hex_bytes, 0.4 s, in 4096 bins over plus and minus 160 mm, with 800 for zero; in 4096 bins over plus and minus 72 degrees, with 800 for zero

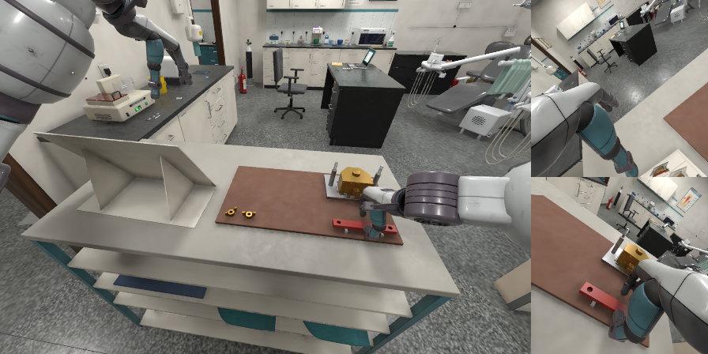R 292 477 374, 0 100 0, 14 0 99, 20, tips 24 30 133, 25 87 135, 8 54 93. L -268 161 618, 0 100 0, -29 0 -96, 119, tips 21 14 152, 30 -130 154, 6 -130 154. Camera 511, 0 63 78, 100 0 0

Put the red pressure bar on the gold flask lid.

7F67F1854800800800D3C8008008008008008008008008007F9802800800800800000800800800800800800800800800
